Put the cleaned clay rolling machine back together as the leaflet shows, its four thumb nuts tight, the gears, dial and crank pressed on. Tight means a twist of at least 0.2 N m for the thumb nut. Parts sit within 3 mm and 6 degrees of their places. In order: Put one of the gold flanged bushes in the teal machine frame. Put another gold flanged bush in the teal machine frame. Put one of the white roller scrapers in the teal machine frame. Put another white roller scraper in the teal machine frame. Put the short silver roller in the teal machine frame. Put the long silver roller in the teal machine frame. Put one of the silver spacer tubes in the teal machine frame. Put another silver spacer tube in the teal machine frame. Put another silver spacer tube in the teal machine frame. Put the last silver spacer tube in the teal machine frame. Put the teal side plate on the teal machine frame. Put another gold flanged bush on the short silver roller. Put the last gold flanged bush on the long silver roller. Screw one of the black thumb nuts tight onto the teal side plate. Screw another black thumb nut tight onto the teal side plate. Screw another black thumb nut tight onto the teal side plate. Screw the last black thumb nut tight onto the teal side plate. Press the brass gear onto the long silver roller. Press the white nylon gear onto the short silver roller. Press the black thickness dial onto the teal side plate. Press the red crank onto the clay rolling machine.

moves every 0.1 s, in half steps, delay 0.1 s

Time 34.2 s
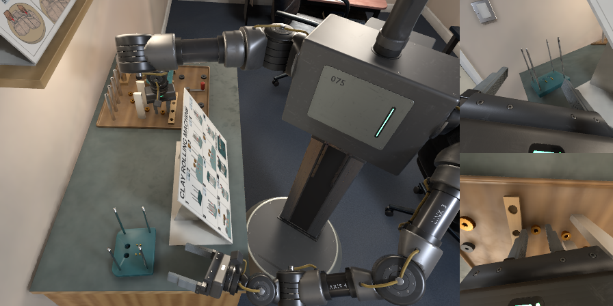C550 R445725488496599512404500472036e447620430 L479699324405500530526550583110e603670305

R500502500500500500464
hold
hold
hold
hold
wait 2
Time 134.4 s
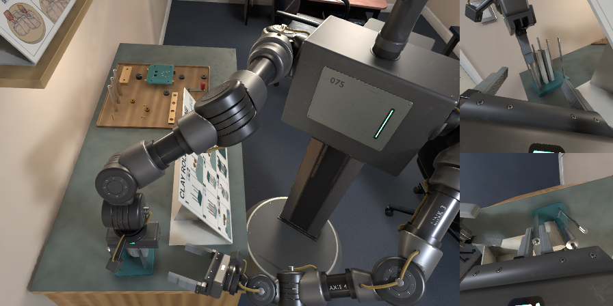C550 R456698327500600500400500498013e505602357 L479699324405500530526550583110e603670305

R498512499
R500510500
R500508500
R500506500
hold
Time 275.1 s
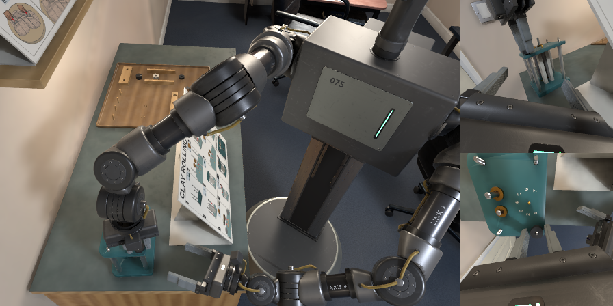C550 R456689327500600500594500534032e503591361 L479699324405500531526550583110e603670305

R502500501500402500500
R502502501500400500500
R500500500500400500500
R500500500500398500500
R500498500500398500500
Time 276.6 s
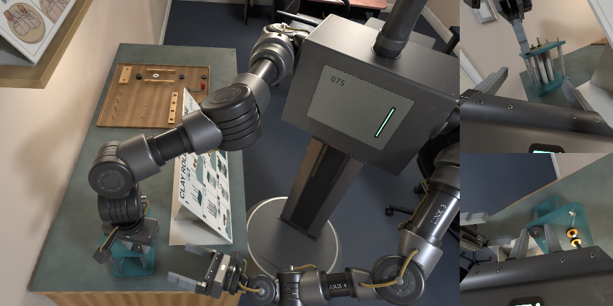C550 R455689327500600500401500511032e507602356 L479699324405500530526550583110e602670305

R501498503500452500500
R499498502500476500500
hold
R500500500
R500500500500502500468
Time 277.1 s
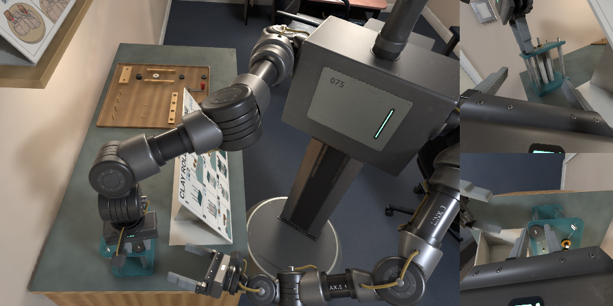C550 R456689328500600500402500480032e507603356 L479699324405500530526550583110e603670305

hold
hold
hold
hold
R500500500500504500500
R500500500500510500500
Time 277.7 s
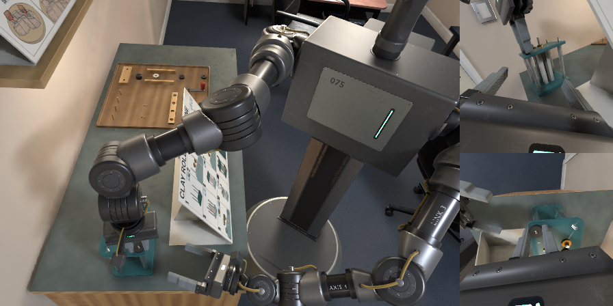C550 R456689328500600500402500481024e507603356 L479699324405500530526550583110e603670305

R500500500500522500500
R500500500500532500500
R500500500500536500500
R500500500500534500500
R500500500500526500500
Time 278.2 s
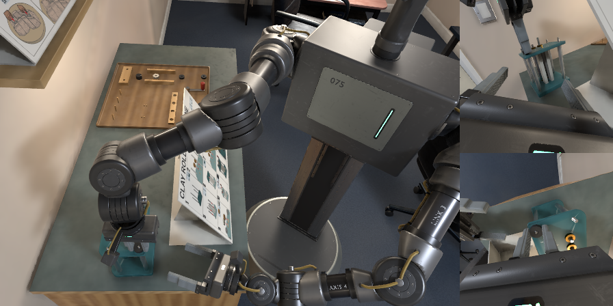C550 R456689328500600500400500504024e507602356 L479699324405500531526550583110e603670305

R500500500500518500500
hold
hold
hold
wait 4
R500502500500514500500
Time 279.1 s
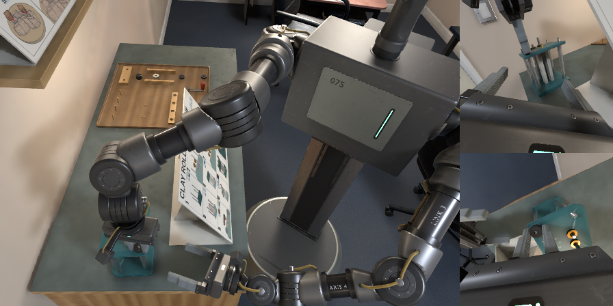C550 R456689328500600500401500515024e507601356 L479699324405500530526550583110e603670305

R500502500500526500500
R498502499500532500500e498486504
R498500499500532500500
R498500499500534500500
R498500499500530500500
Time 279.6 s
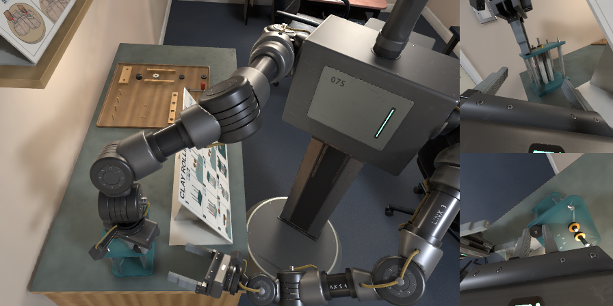C550 R456689328500600500407500537024e506599357 L479699324405500530526550583110e603670305

R498500499500520500500
hold
hold
R498500499500514500500
R498500499499526502500
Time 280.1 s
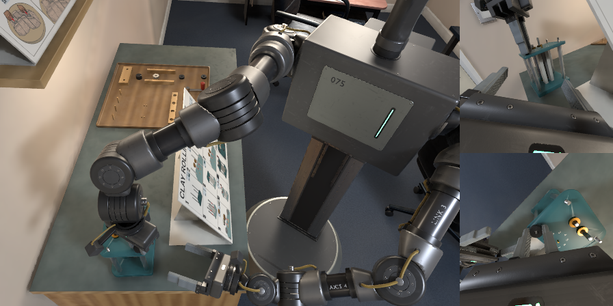C550 R456689327500600500413500549024e506598357 L479699324405500530526550583110e603670305

R498500499499532502500
R498500499500532500500
R498500499500532500500
R497502501500530500500
R497502501500520500500
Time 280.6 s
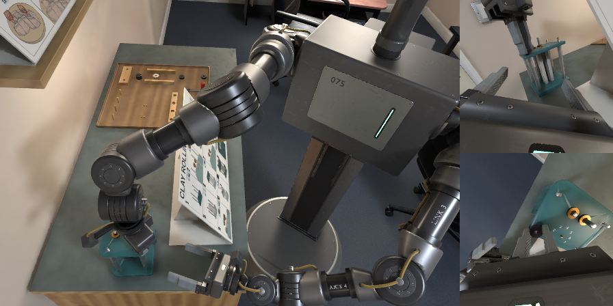C550 R456689327500600500429500571024e506596358 L479699324405500530526550583110e603670305

hold
hold
R497502501500514500500
R497502501500526500500
R497502501500532500500
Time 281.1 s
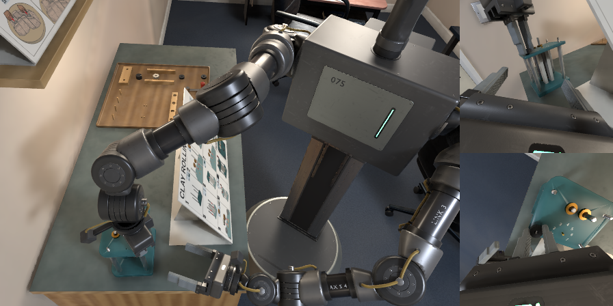C550 R456689327500600500439500579024e505596358 L479699324405500530526550583110e603670305

R497502501500532500500
R497502501500534500500
R497502501500532500500e503504497
R497502501500520500500
hold
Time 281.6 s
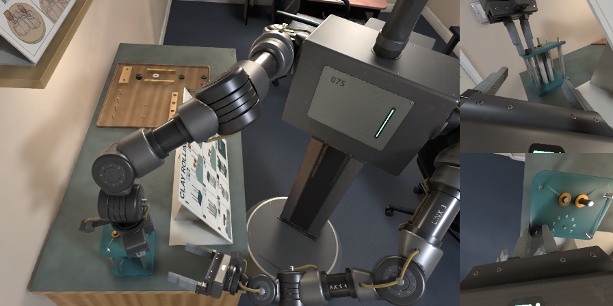C550 R456689327500600500462500593024e505595359 L479699324405500530526550583110e603670305

hold
hold
R497502501500514500500
R497502501500526500500
R497502501500532500500e502502501
R497502501500532500500
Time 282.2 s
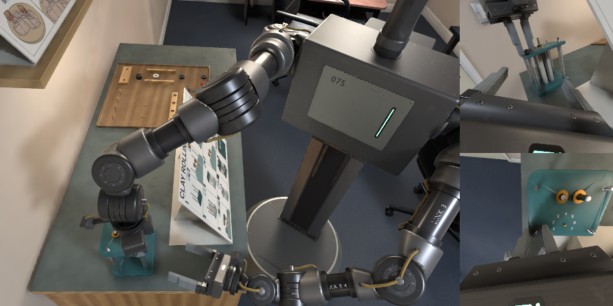C550 R456689327500600500472500596024e505595359 L479699324405500530526550583110e602670305

R497502501500534500500
R497502501500532500500
R497502501500520500500
hold
hold
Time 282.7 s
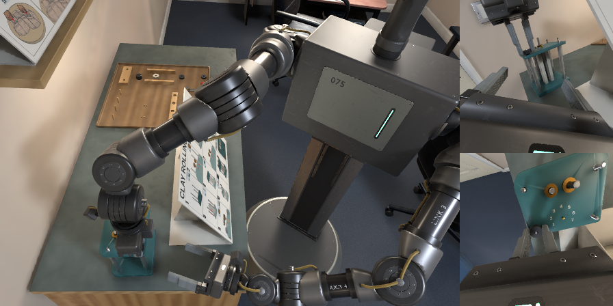C550 R456689327500600500497500600024e505594359 L479699324405500530526550583110e603670305

R497500501500514500500
R497500501500526500500e504506495
R497500501500532500500
R499500502502534501500
R499500502502534501500
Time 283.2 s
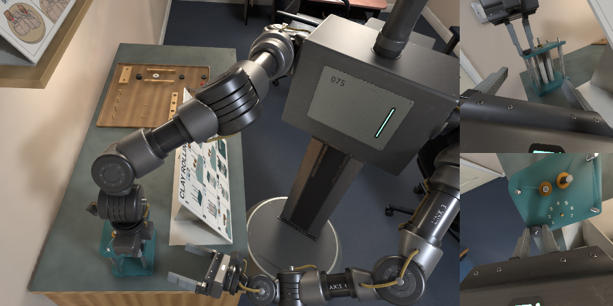C550 R456689327500600500512500599024e505595358 L479699324405500530526550583110e602670305

R499500502500530500500
R499500502500520500500
hold
hold
R499500502500514500500e503510497
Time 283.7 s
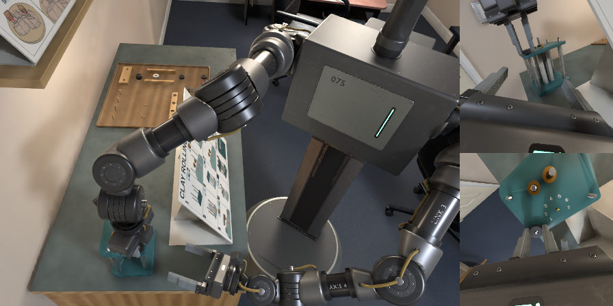C550 R456689327500600500532500595024e505593359 L479699324405500530526550583110e602670305

R499500502500526500500
R499500502500532500500
R499500502500532500500
R499500502500534500500e500502500
R499500502500532500500
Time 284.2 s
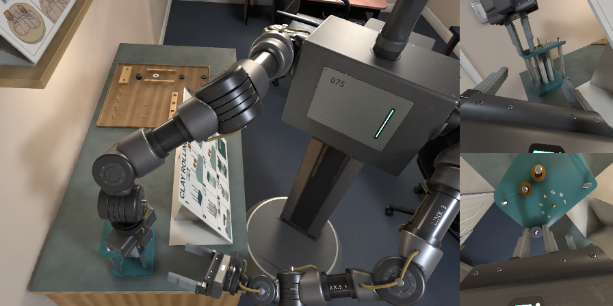C550 R456689327500600500550500587024e505594359 L479699324405500530526550583110e603670305

R499500502502520501500
hold
R498500504500502500500
hold
hold
R499500502500514500500
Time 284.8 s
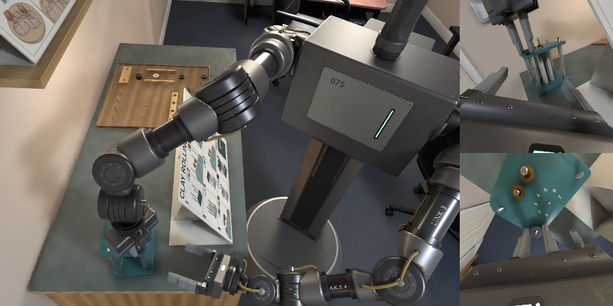C550 R456689327500600500562500578024e505594359 L479699324405500530526550583110e603670305

R499500502500526500500
R499500502500532500500
R499500502500534500500
R499500502500534500500
R499500502500532500500
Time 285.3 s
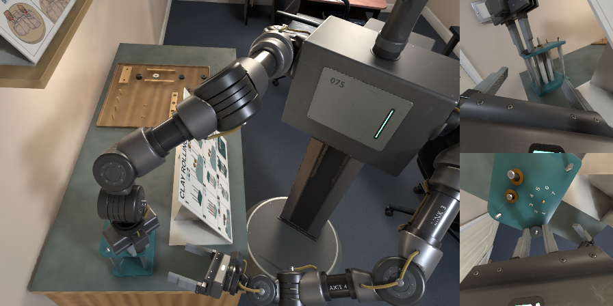C550 R456689327500600500577500564024e504593360 L479699324405500530526550583110e603670305

R498500504500520500500
hold
hold
R499500502502514501500
R499500502502528501500
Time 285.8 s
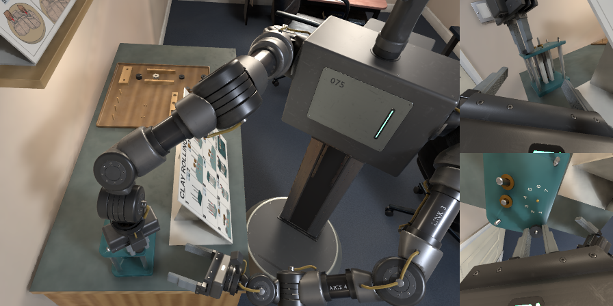C550 R456689327500600499585500552024e504592360 L479699324405500530526550583110e603670305

R499500502500534500500
R499500502500534500500
R499500502500534500500
R499500502500532500500
R499500502500520500500
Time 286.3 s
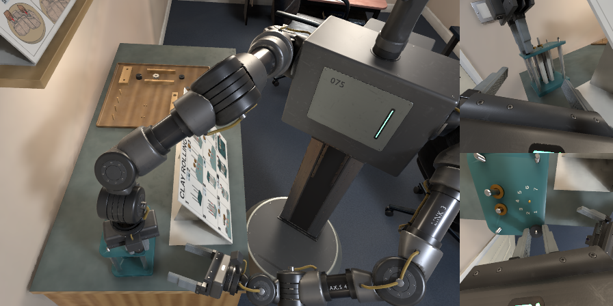C550 R456689327500600500596500528024e503590361 L479699324405500530526550583110e603670305

hold
hold
R501500503500500500515
R501500503500500500508
hold
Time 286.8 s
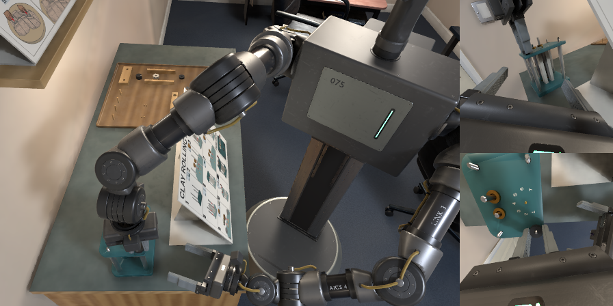C550 R456689327500600500598500520025e503590361 L479699324405500530526550583110e603670305

hold
R500500500500498500500
R500500500500486500500
R500500500500470500500
R500500500500440500500
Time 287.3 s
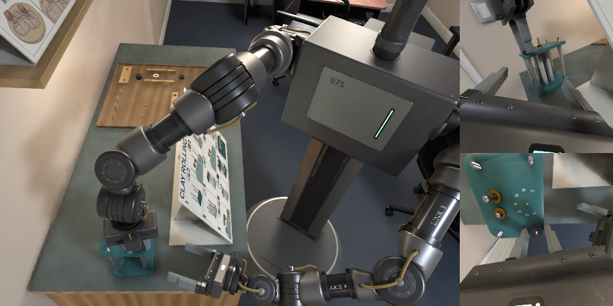C550 R456690327500600500597500526032e503590361 L479699324405500531526550583110e603670305

R500500500500412500500
R501500498500398500500
R500500500500398500500
R500500500500398500500
R500500500500396500500
